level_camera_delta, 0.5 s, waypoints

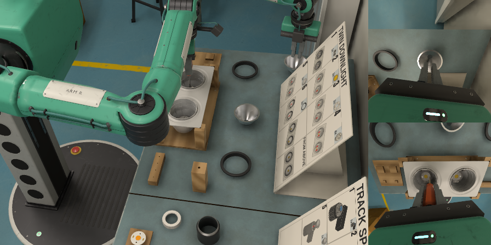R -44 922 1055, 2 100 0, -2 0 -100, 25. L 300 988 1173, 0 100 0, 93 0 -36, 9. Base. Camera 1868, -5 74 67, 100 6 0

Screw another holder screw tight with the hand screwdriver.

R499502500500507499475 L500500500500500500501 B500500500
